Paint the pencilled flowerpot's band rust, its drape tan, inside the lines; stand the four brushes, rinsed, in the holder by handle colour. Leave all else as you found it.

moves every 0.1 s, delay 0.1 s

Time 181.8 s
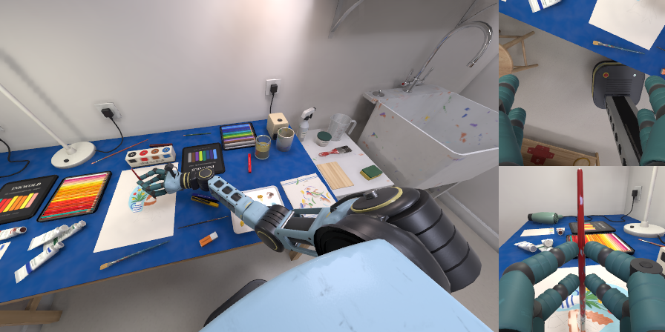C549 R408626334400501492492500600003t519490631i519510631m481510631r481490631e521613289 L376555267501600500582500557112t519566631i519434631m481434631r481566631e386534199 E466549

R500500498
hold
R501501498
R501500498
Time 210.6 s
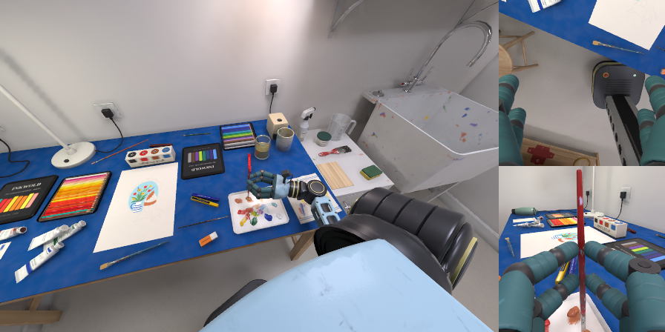C549 R503625334402501518518500598003t519490631i519509631m481510631r481490631e567619249 L376555267501600500582500557112t519566631i519434631m481434631r481566631e385534199 E466549

R500496499
R501493499
R501490499
R501489500
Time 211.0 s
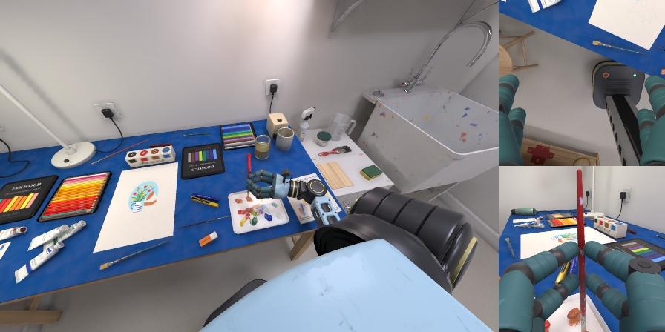C549 R503623334402501518518500598003t519490631i519509631m481510631r481490631e568619249 L376555267501600500582500557112t519566631i519434631m481434631r481566631e385534199 E466549

R501492500
hold
R501498499
hold
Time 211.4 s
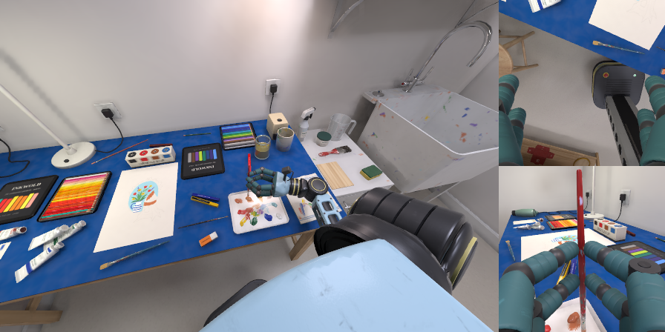C549 R503621334402501518518500598003t519490631i519509631m481510631r481490631e568619249 L376555267501600500582500557112t519566631i519434631m481434631r481566631e385534199 E466549

hold
hold
R497497499
R493493498500499500500
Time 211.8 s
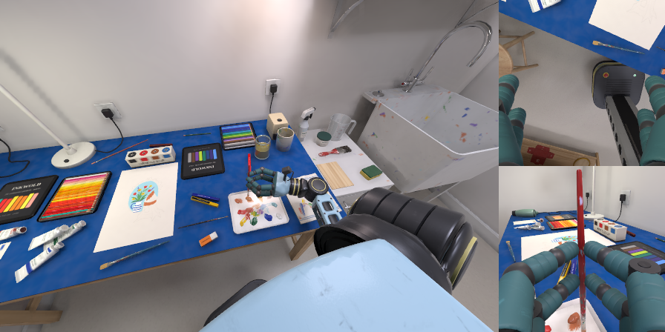C549 R503621334402501518518500598003t519490631i519509631m481510631r481490631e568619249 L376555267500600500582500557112t519566631i519434631m481434631r481566631e385534199 E466549

R486488498
R479486497500498500500
R471489496500498500500
R465494495500497500500
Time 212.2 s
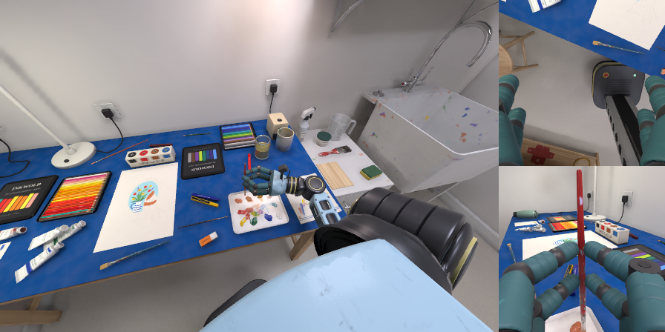C549 R497617334401501516516500599003t519490631i519509631m481510631r481490631e567619250 L376555267500600500582500557112t519566631i519434631m481434631r481566631e385534199 E466549

R461497495500496500500
R459498496500496500500
R457498496500496500500
R455499496500496500500
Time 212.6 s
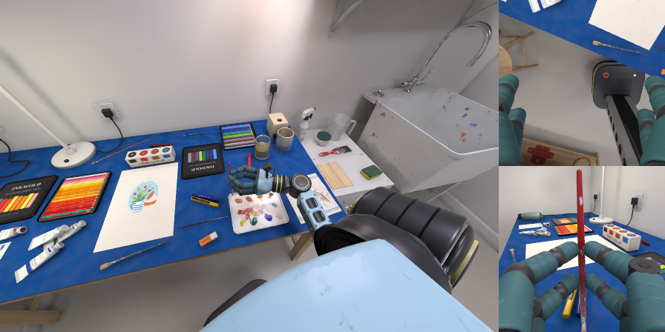C549 R484616332401501512512500599003t519490631i519509631m481510631r481490631e562621254 L376555267500600500582500557112t519566631i519434631m481434631r481566631e385534199 E466549

R454499496500496500500
R454500496500496500500
R453500496500496500500
R452500496500496500500
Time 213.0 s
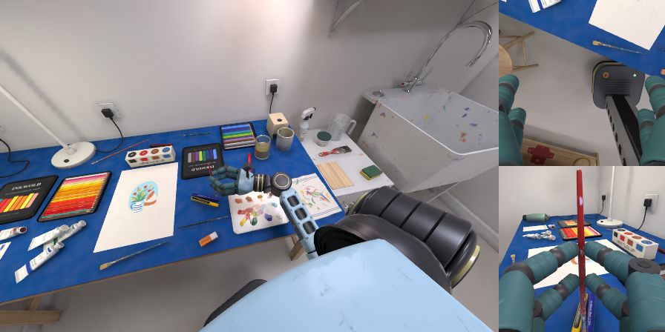C549 R468616331400501507507500600003t519490631i519509631m481510631r481490631e556623259 L376555267500600500582500557112t519566631i519434631m481434631r481566631e386534199 E466549

R451500496500496499500
R451500496500496499500
R451499497500497499500
R451499498500497500500i500495497
